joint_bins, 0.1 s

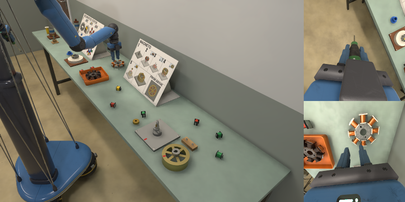R joints 35 19 79 0 -98 106, 468 -484 91, -1 0 -100, 64 -77 -1, 30. L joints 6 -10 136 3 -95 -5, 449 242 242, 52 0 -85, 0 -100 0, 30. Torso joints 795. Base. Camera -1110 -743 836, 81 -1 -59, -1 -100 1

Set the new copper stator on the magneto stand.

131 132 117 128 135 128 81 129 128 128 128 128 128 1 128 128 128 128
